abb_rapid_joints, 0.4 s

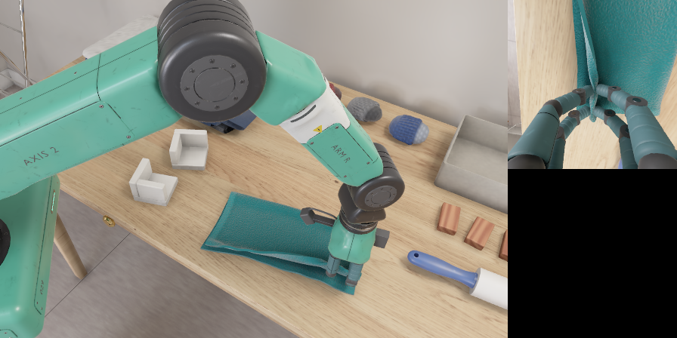R joints 2 60 82 0 38 -61, 628 -21 32, 0 0 -100, 52 86 0, 1, tips 17 -5 147, 18 12 148, -18 7 147, -18 -10 147. Torso joints 830. Camera 381 -385 736, 15 67 -73, 98 -21 1
MoveAbsJ [2.1,60.3,82.3,0.3,37.7,-61.2], vmax, fine, tool0;
g_MoveTo 0.9;
Set_thumb [17.4,-4.7,147.2];
Set_index [18.4,12.1,147.6];
Set_middle [-18.4,7.5,147.1];
Set_ring [-18.4,-9.8,147.1];
Set_torso [830.2];

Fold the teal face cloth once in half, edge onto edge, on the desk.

MoveAbsJ [2.1,58.7,82.6,0.3,38.9,-61.2], vmax, fine, tool0;
g_MoveTo 42.0;
Set_thumb [18.4,-30.1,146.5];
Set_index [18.4,29.4,146.8];
Set_middle [-18.4,30.6,146.5];
Set_ring [-18.4,-29.7,146.6];
